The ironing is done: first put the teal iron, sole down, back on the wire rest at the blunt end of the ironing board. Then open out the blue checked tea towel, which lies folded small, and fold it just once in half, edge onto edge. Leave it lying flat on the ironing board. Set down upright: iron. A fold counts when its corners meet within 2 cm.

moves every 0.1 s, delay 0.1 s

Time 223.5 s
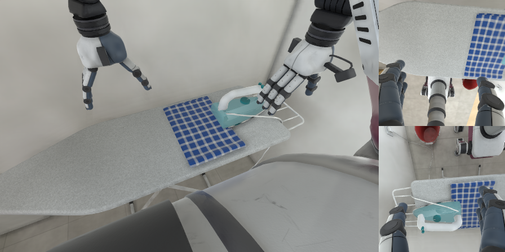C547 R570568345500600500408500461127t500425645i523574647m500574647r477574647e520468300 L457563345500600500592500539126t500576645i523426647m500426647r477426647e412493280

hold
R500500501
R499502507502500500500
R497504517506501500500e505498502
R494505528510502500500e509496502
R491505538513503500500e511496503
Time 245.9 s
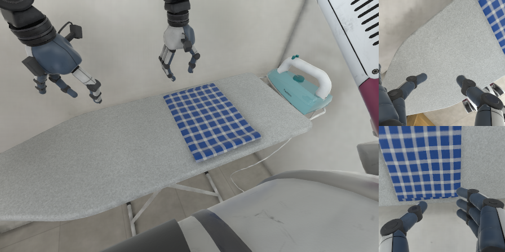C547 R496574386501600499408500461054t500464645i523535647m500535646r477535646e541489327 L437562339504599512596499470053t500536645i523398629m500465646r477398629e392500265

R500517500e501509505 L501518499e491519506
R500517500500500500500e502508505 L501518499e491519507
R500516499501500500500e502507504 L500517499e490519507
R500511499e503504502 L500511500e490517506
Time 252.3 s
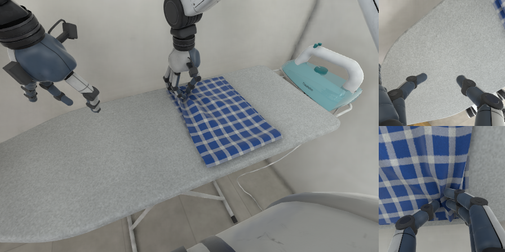C547 R499583373499600500408500462011t500487645i523512647m500515647r477533647e545485321 L443557326504599513595500470053t500536645i523398629m500465646r477398629e391497257

R501504501t500505500i500494500
Rt500505500i500494500
Rt500506500i500494500
Rt500506500i500493499
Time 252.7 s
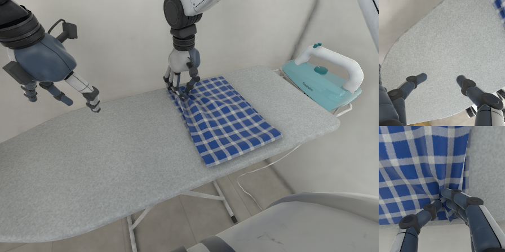C547 R499583373500600500408500462006t500492645i523508648m500516647r477533647e544485321 L443557326504599513595500470053t500536645i523398629m500465646r477398629e391497257

Rt500506500i500497499m500499500
Rt500506497i500494498m500496499r500496500
Rt500512494i500491496m500492498r500493499
Rt500516490i500488495m500489496r500490498
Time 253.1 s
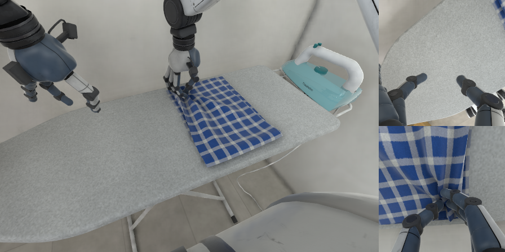C547 R499583373500600500408500462004t500495646i523506648m500516647r477532647e544485321 L443557326504599513595500470053t500536645i523398629m500465646r477398629e390497256

Rt500515492
hold
hold
Rm500489497
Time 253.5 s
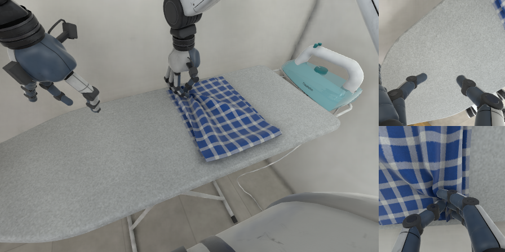C547 R499583373500600500408500462000t500498644i523501645m500516646r477524645e544485321 L443557326504599513595500470053t500536645i523398629m500465646r477398629e391497256

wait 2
R502493498 L504501503
R504483495 L507501506501500500500
R505474493r500499500 L511501508502500499500
R505468491 L512502509503500499500
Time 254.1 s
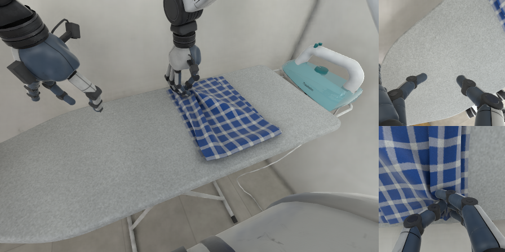C547 R500579371500600500408500462000t500500643i523497644m500516647r477523645e546480318 L445557328504599514596500470053t500536645i523398629m500465646r477398629e392497258

R507466488501502501500r500499500 L515503511503500499500
R512464486502504501500m500488497 L517504512503500499500
R518462481503506502500 L519503514503500499500
R521462478504508503500 L519503514504500499500
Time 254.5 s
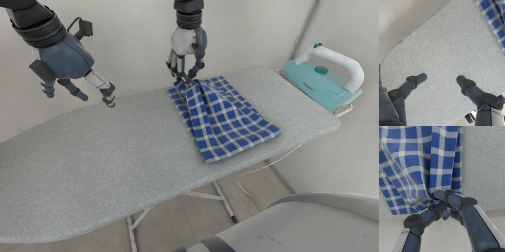C547 R503566367499600502407500464000t500500643i523496644m500516647r477522645e551472312 L450558332506598517596500470053t500536645i523398629m500465646r477398629e395497261

R522466478505509503500t500511494e529473468 L517503512
R521471479504508502500e551491486 L514503511503500499500
R520473480503508502500e574513506 L512502510503500499500
R521472481504508503500e580528513 L514502510503500499500
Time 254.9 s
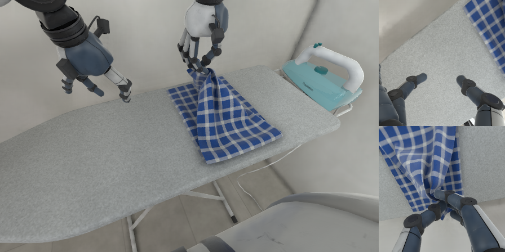C547 R512551358496599509403498475000t500500643i523496643m500516647r477522645e567462301 L457559337507597521596500470053t500536645i523398629m500465646r477398629e400498266

R523472482505509503500e568532509 L515503511503500499500
R522479485505509503500e553530505 L520505516
R522488489503510503500e542528503 L526508522502500499500
R525493489503510504500r500499500e539529501 L534509527503500499500
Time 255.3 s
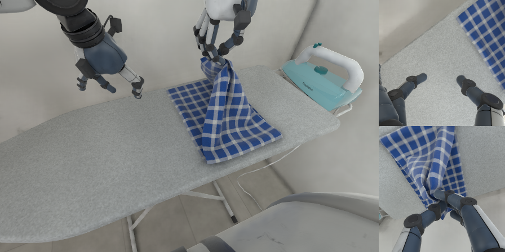C547 R521540351492598517401495487000t500500643i523496643m500516647r477522645e596474304 L464560342508597525596500470053t500536645i523398629m500465646r477398629e405499270

R527493487503511504500e539532499 L536510528504500499500
R528492486504511504500i500498500e538533496 L537509529504500499500
R528492486503511504500e534533495 L538510529504500499500
R526493487503511504500e530530493 L537510529504500499500
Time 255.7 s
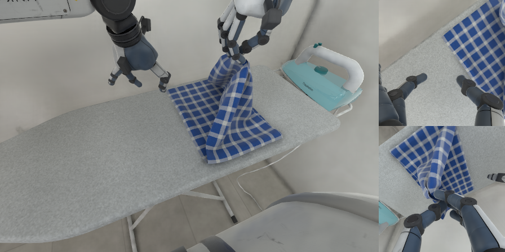C547 R532537346489596524401488502000t500500643i523495643m500516647r477521645e612487303 L478564354509595528595500470053t500536645i523398629m500465646r477398629e419502279

R523494488503510504500t500511494m500487496e523526493 L534510528504500499500
R518495490502508503500e517522495 L528508523504500499500
R513496493501505502500e512518498 L522505517
R507498496 L512503509
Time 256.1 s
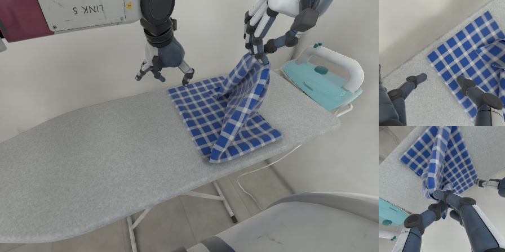C547 R542534341487594531403481516000t500501643i523495644m500516648r477521645e623498300 L492568365510594533595500470053t500536645i523398629m500465646r477398629e435508286

R502499499500501500500
hold
hold
hold
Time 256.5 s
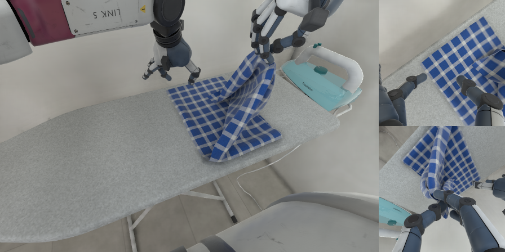C547 R543533340487594531404481518000t500501643i523495644m500516648r477521645e625501301 L496569368510594534595500470053t500536645i523398629m500465646r477398629e439510287

R501500500
R500500500
hold
hold
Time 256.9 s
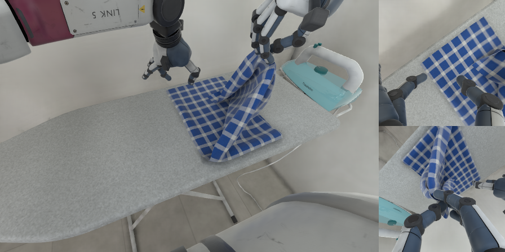C547 R544533340487594531403481518000t500501643i523495644m500516648r477521645e625501301 L495569368510594534595500470053t500536645i523398629m500465646r477398629e439509287

hold
hold
hold
hold
hold
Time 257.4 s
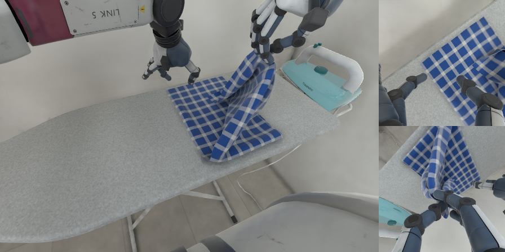C547 R544533340487594531403481518000t500501643i523495644m500516648r477521645e624501301 L495569368510594534595500470053t500536645i523398629m500465646r477398629e439509287

L500501501
L502508504
L504516507
L505522509
L505524510
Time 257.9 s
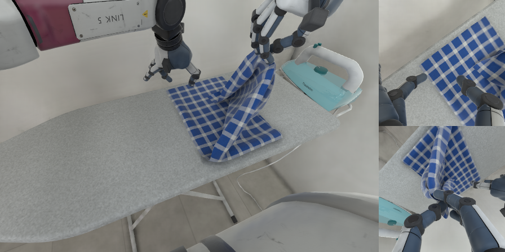C547 R544533340487594531403481518000t500501643i523495644m500516648r477521645e624501301 L496572369510594534595500470053t500536645i523398629m500465646r477398629e440512288

L504522507
L503518504
L501514502
L500511500
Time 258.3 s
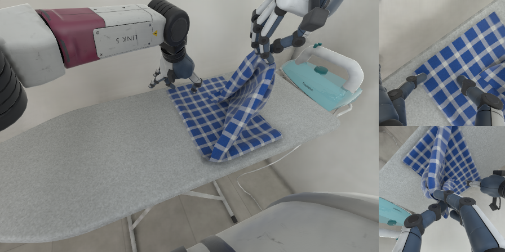C547 R544533340487594531403481518000t500501643i523495644m500516648r477521645e624501301 L498581372510594533595500470053t500536645i523398629m500465646r477398629e444518289

L500507500
hold
L500501500
hold
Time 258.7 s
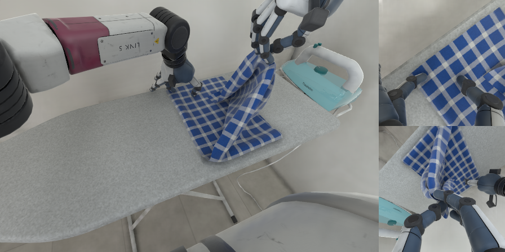C547 R544533340487594531403481518000t500501643i523495644m500516648r477521645e624501301 L498584373510594534595500470053t500536645i523398629m500465646r477398629e444520290

hold
L500502500
L500503500m500500501
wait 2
Lt500495500m500505500
L500504500
hold
Lt500495500m500505500
Lt500495500
Lt500495500m500501500
L500503500500500500500t500494500
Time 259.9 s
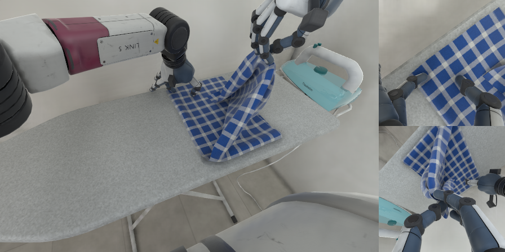C547 R543533340487594531403481518000t500501643i523495644m500516648r477521645e624501301 L498584373510593534595500470050t500534645i523398629m500466647r477398629e444520290

hold
Lt500494500m500501500
L499504501t500494500
Lm500501500
Lt500494499
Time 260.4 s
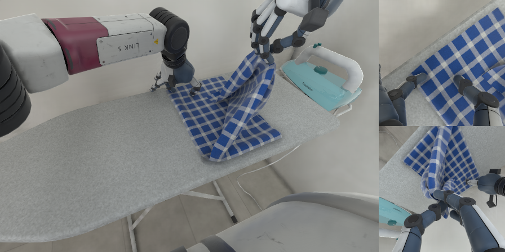C547 R544533340487594531403481518000t500501643i523495644m500516648r477521645e624501301 L498584373511593534595500470048t500530646i523398629m500465647r477398629e444520290

L499504500t500493499m500501500
Lm500501500
hold
Lt500494500
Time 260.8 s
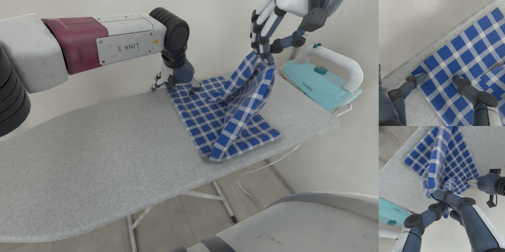C547 R544533340487594531403481518000t500501643i523495644m500516648r477521645e624501301 L498584373511593534595500470045t500527645i523398629m500464647r477398629e444520290

hold
Lt500494500m500501500
L499504501t500494499
Lt500493499
hold
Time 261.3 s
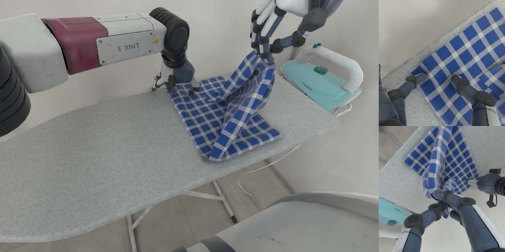C547 R544533340487594531403481518000t500501643i523495644m500516648r477521645e624501301 L498584373511593534595500470043t500525646i523398629m500464647r477398629e444520290

hold
Lt500494500
hold
Lt500494500m500501500
L499505501t500493499
Lt500493499
L498505501t500493499
hold
Lt500494499
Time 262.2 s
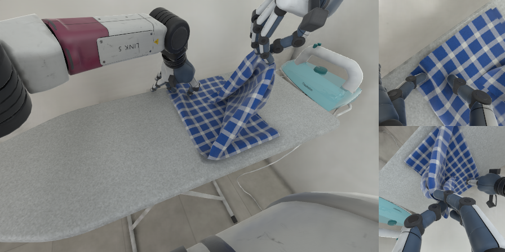C547 R543533340487594531403481518000t500501643i523495644m500516648r477521645e624501301 L498584373511593534595499470036t500518645i523398629m500464646r477398629e444520290

Lt500494499
hold
Lt500494500
hold
Lt500495500
Lt500494499
Lt500493499
hold
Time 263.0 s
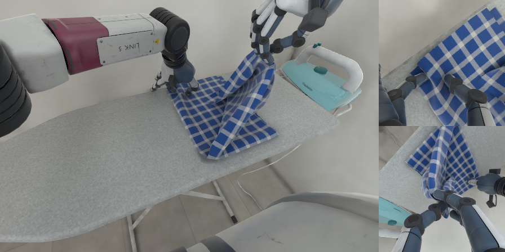C547 R543533340487594531403481518000t500501643i523495644m500516648r477521645e624501301 L498584373511593534595500470030t500512646i523398629m500464646r477398629e444520290

Lt500494499
Lt500494500
L498504501
Lt500495500
Lt500498499
Lt500492496i500501501m500511498r500501501
Lt500487493i500503503m500515497r500503503
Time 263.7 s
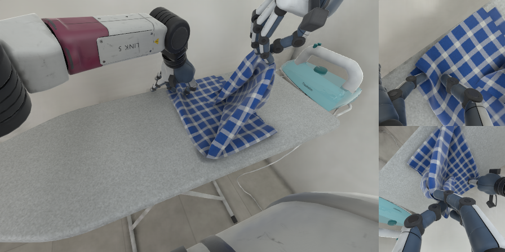C547 R544533340487594531403481518000t500501643i523495644m500516648r477521645e624501301 L498584372511593534595500470024t500507646i523398629m500464646r477398629e444520290

Lm500504502
Lm500510498
Lm500510498
hold
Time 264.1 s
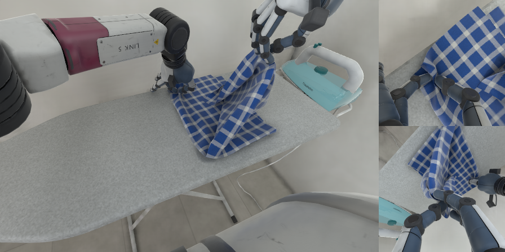C547 R544533340487594531403481518000t500501643i523495644m500516648r477521645e625501301 L498584373510593534595501470005t500496640i523400632m500473646r477400632e444520290

Lm500509497
Lm500509498
hold
hold
Lm500509498
hold
Lm500509497
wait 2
Lt500507504i500497498m500500501r500497498
L501502500t500502501i500501501m500510498r500501501
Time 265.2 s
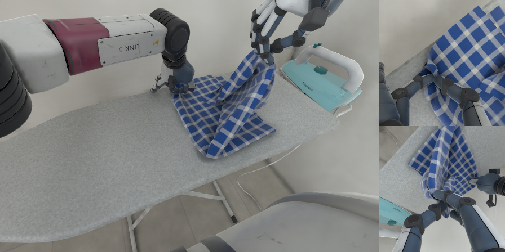C547 R544533340487594531403481518000t500501643i523495644m500516648r477521645e624501301 L498584373510593534595501470000t500495639i523401632m500479644r477401632e444520290

L501503500t500496498i500506505m500519494r500506505
Lt500491496i500506505m500521493r500506505
Lt500491495i500506505r500506505
Li500507505m500520493r500507505
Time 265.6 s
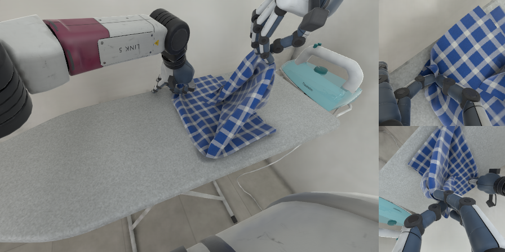C547 R544533340487594531403481518000t500501643i523495644m500516648r477521645e624501301 L498584373510593534595501470000t500498641i523405636m500481644r477405636e444520290

L501503500t500490495
hold
Li500504503r500504503
Li500505503r500505503
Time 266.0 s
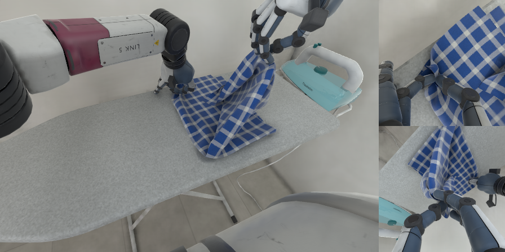C547 R544533340487594531403481518000t500501643i523495644m500516648r477521645e624501301 L498584373510593534595501470000t500498642i523410639m500481644r477410639e444520290

Li500503502m500521492r500504502
Li500501500r500501501
Li500501500r500503502
Lr500504502
L500497499i500504502r500502501
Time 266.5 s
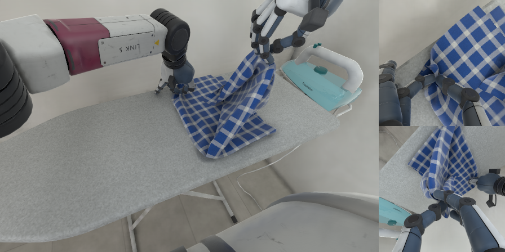C547 R544533340487594531403481518000t500501643i523495644m500516648r477521645e624501301 L498584373510593535595501470000t500498642i523415642m500481645r477412641e444520290

L500489497i500504502r500502501
L499482496t500491495i500505502m500518493r500504502
L497478494499498499500t500495498i500504502m500511497r500504502
L496476491499496500500t500497499i500504502m500508498r500504502
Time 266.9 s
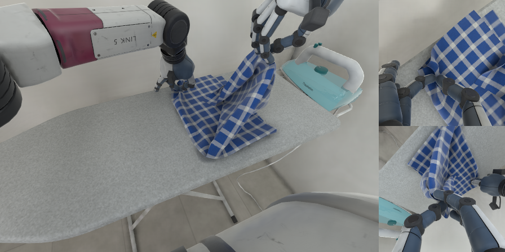C547 R544533340487594531403481518000t500501643i523495644m500516648r477521645e624501301 L497579371510593534596500471000t500498642i523420644m500481645r477415642e443517289

L494475489498494500500r500504502
L492474487497492500500
L491474485496491500500t500495498m500510497
L491474484496490500500t500493497m500512496r500502501
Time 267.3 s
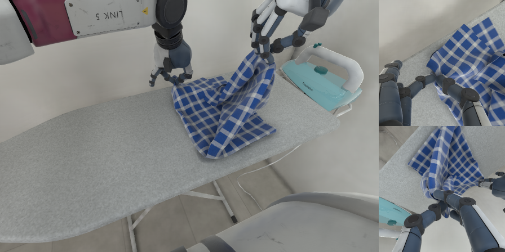C547 R544533340487594531403481518000t500501643i523495644m500516648r477521645e625501301 L495568366507594532598499480000t500499643i523422645m500482645r477419644e440509287

L490474485496490500500t500492496m500515495
L491476486496491501500t500490495m500518493
L493480488497493501500t500489494m500520492
L496488493498496500500t500487493m500523490
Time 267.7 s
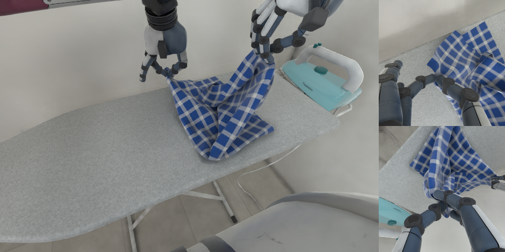C547 R544533340487594531403481518000t500501643i523495644m500516648r477521645e625501301 L491558360503596528600499494000t500498643i523422646m500482646r477421645e437502284

Lt500491496m500516494r500501500
Lt500496498i500501500m500509497
Lr500501500
Lr500501500
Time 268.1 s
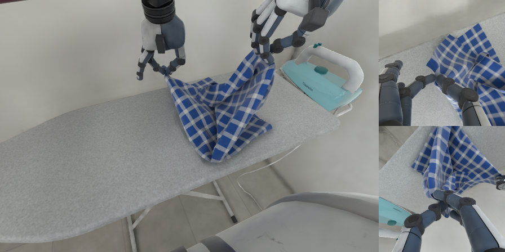C547 R544533340487594531403481518000t500501643i523495644m500516648r477521645e624501300 L490556359502596527600499496000t500498643i523423646m500481646r477422645e436500283

Li500499499
hold
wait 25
R504498500500503501500 L496494491500495500500
R509496499500506503500e507511498 L491487481501491500500
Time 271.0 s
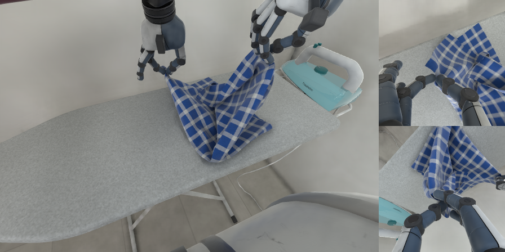C547 R544533340487594531404481518000t500501643i523495644m500516648r477521645e624501301 L490556358502596527600499497000t500498643i523423645m500482646r477423645e436500283

R513494498500509505500e510517497 L486480472502487499500t500495497m500511496
R515494499500511506500e510519497 L485478467502485499500t500493496m500513495
R515494500500511506500e511518495 L483477466501484499500t500492496m500516494
R516494499500511505500e509517496 L483475465501483499500t500490495m500518493
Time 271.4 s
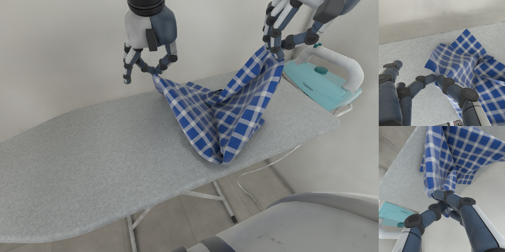C547 R550531340484593533409472532000t500501643i523494644m500517648r477521645e629509299 L483546345497595531598497519000t500498643i523423645m500482646r477423645e426488274

R517493498501512505500e508517496 L483475465501483499500t500489494m500521492
R517493499501512506500e508517495 L483476465501483499500t500487492m500523490
R517493500500512506500e508514494 L483477465502483498500
R517493499500512506500e507513494 L483477464503482498500
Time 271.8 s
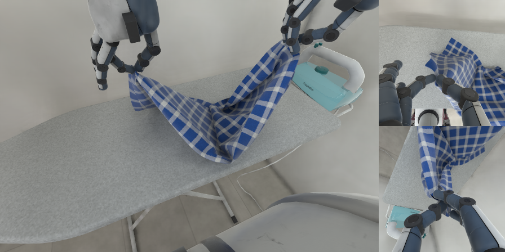C547 R557527339482591537419465547000t500501643i523494644m500517648r477521645e632515296 L476536330491594532591494542000t500498643i523423645m500482646r477423645e418478263

R516493498500512506500e506512495 L483479463503482497500
R516494499500512506500 L483482465504482496500
R516493500500512506500 L484485466505483496500
R517492499500511506500 L485486466506483496500e479495475
